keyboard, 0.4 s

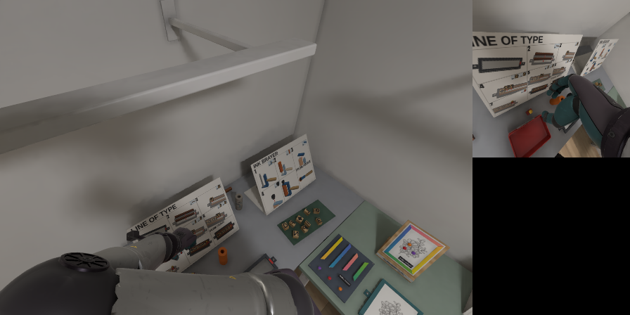R -195 740 311, -8 99 -11, 29 13 95, 37, tips 15 21 124, 24 73 125, 7 73 125, -10 40 66, -22 39 60. Base. Camera 986, 0 68 73, 100 0 0

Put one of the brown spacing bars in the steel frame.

> a89 f41 s57 i4 e7 l2
